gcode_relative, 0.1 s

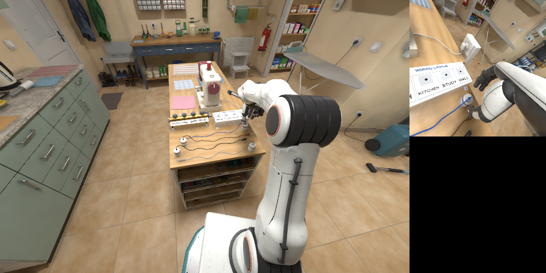R 754 -3 100, 0 0 -100, 82 -58 0, 58, tips 21 27 177, 34 106 178, 9 106 177, -14 57 94, -30 56 85. Camera 21 169 686, 67 10 -74, 16 -99 0

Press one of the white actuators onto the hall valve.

G91 G1 X0.0 Y0.7 Z-1.9 A0.0 B0.0 C0.0 S58.2
